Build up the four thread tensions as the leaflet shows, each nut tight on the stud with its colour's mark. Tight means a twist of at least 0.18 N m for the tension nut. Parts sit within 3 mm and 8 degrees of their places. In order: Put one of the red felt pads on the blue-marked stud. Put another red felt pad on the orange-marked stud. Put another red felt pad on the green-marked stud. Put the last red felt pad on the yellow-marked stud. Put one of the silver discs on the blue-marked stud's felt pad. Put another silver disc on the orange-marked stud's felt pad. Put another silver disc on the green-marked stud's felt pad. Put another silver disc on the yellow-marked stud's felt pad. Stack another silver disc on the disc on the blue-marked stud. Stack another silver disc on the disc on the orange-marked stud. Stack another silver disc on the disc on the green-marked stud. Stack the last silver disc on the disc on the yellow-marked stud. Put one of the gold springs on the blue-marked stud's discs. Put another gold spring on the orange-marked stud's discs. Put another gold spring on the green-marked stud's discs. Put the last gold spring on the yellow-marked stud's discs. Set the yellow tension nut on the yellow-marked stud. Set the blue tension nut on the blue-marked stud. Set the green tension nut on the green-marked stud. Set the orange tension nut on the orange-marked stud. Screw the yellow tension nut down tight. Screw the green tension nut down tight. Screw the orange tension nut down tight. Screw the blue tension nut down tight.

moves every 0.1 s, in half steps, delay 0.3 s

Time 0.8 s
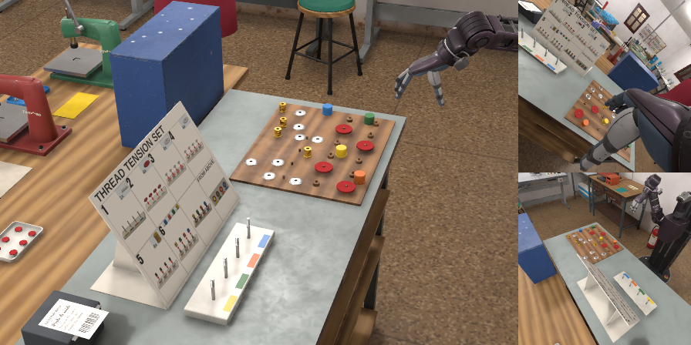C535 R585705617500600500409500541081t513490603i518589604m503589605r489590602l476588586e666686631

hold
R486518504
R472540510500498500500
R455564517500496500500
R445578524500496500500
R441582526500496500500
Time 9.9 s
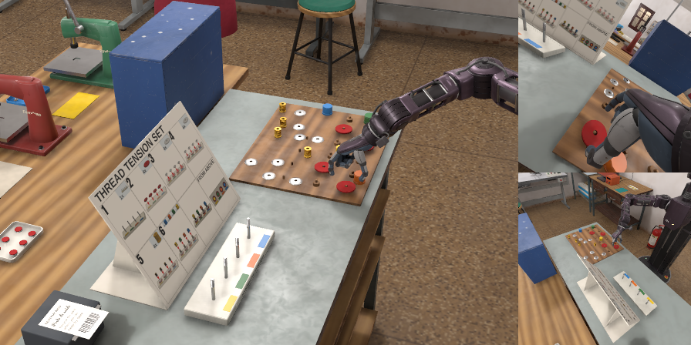C535 R548771633492598481407500536043t513502600i513578602m506537563r491534556l482533551e635716660

R502524499t500499499i500501498
R501508497t500497498
R501502497m500500501
Re497494499
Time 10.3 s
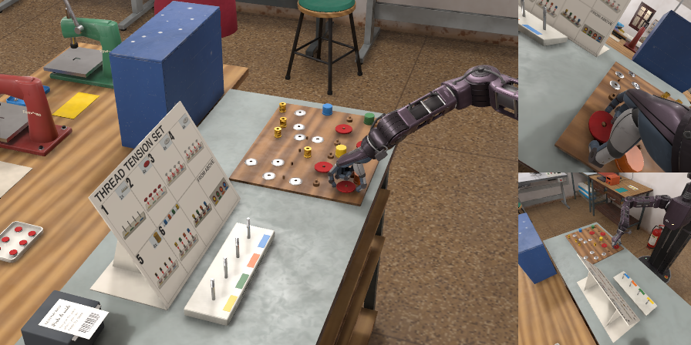C535 R548780633493598480407500536035t513507598i513572599m506537562r491534555l482533550e635721659

hold
Rt500505495i500496494
hold
Ri500496495
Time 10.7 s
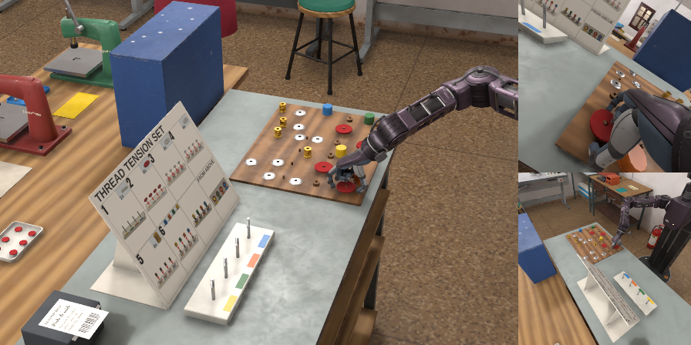C535 R548780633492598481407500536039t513504596i513574598m506537563r491533556l482533550e634721659

Rt500505498i500495499
Ri500495500
Rt500501500i500499500
Rt500507500i501492498m500500498r500501499
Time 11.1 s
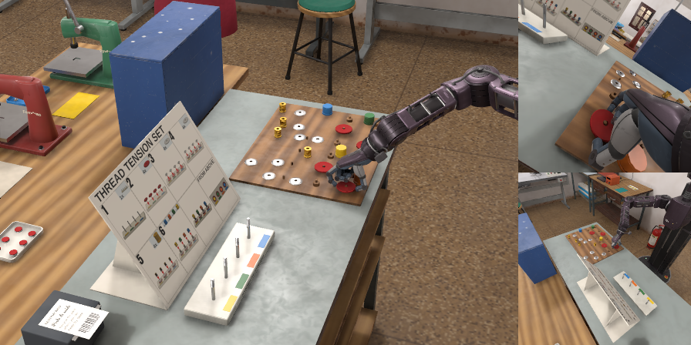C535 R548781633492598481407500536031t513509591i513569591m506537563r491533556l482533550e634721659

Rt501515498i503484494m500500497r500500497l500500498
R501494497t501519496i503481493
R501486497t501517497i502485495m500500497l501500498
R501478497t501517495i502485496r500500498l501500498
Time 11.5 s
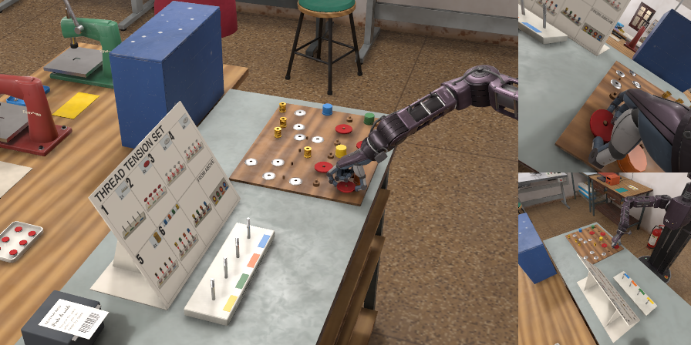C535 R548780633492598481407500536028t513511592i513566591m506537561r492534554l482533549e634721659

R502472499t501515496i502486497m500500497r500500498
R502464499t502513496i502487497r500500498l500500498
R501458497m500500497r500500498l500500498
R500438496t501511497i502487496r500500498
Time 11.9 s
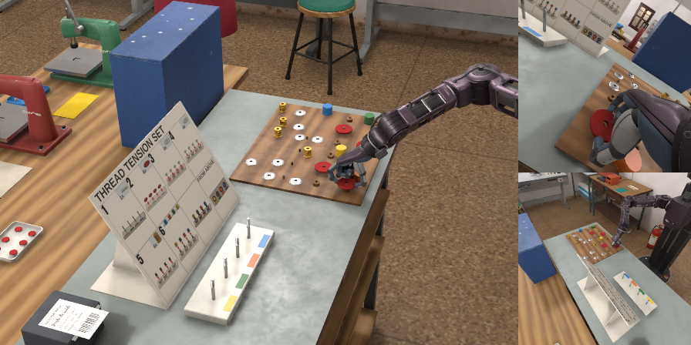C535 R549776633492598481407500536027t513512591i513566591m506537558r492533552l483533546e635719659

R500412496i502487497m500500498r500501498l500501498e505452502
R501404497t500510498m500500498
R501416497i502488497r500501499
R501442497m500501498r500501499l500501499
